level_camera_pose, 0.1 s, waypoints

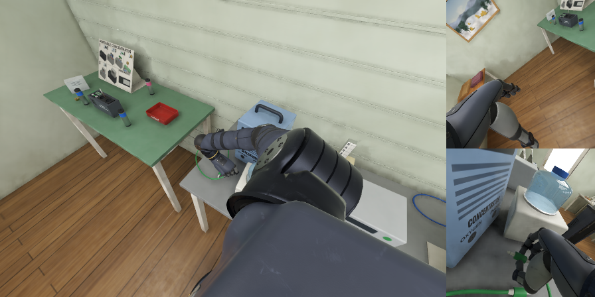R 38 754 484, 20 97 12, 75 -8 -66, 3, tips 18 33 107, 19 58 108, 6 45 63, -10 43 56, -22 42 51. L -438 267 -61, 0 100 0, 85 0 -53, 96, tips 15 12 123, 21 -106 124, 4 -106 125, -13 -107 122, -28 -104 102. Base. Head -58 50. Camera 790, 0 77 64, 100 0 0
R509689371520597512575492434003t500500500i500500500m500500500r500500500l500500500 L391567235500600500585500447096t500500500i500500500m500500500r500500500l500500500 B500500500 E500500

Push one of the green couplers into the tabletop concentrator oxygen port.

R511691373521597509574490433000t501506497i501492496l501500500 E501500
